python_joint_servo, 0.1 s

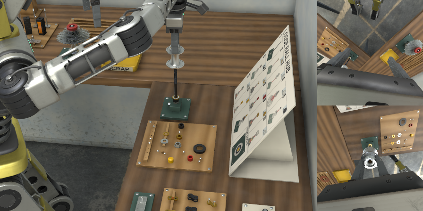R joints 109 3 -101 54 -69 93 75, 533 -14 235, 0 0 -100, -43 -90 1, 34. L joints 131 39 -94 114 128 -97 76, 319 121 324, 0 0 -100, 0 100 0, 110. Torso joints 433. Base. Camera 1 -1300 1046, 28 75 -60, 93 -36 -3
right.servo_j([1.897, 0.056, -1.765, 0.944, -1.205, 1.630, 1.314])
right.gripper.move(0.034)
left.servo_j([2.283, 0.680, -1.646, 1.990, 2.230, -1.686, 1.329])
left.gripper.move(0.110)
torso.move(0.433)
base.move(0.000, 0.000, 0.000)

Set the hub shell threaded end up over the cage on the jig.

right.servo_j([1.896, 0.058, -1.766, 0.947, -1.206, 1.628, 1.314])
right.gripper.move(0.028)
